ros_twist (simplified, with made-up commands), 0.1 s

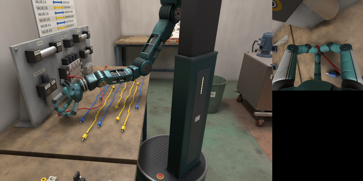R 106 683 844, 8 66 -75, -9 -74 -67, 10, tips 0 -7 135, 14 8 137, -14 8 136. Base. Camera -690 864 1290, 71 -56 -42, -62 -78 -2

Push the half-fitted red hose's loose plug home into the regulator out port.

twist: {linear: {x: 0.002, y: -0.029, z: 0.074}, angular: {x: 0.02, y: 0.08, z: -0.17}}
gripper: {position: 0.000}
thumb: {thumb_x: 0.000, thumb_y: 0.000, thumb_z: 0.000}
index: {index_x: 0.000, index_y: 0.000, index_z: 0.000}
middle: {middle_x: 0.000, middle_y: 0.000, middle_z: -0.010}
cmd_vel: {linear: {x: 0.000, y: 0.000}, angular: {z: 0.00}}
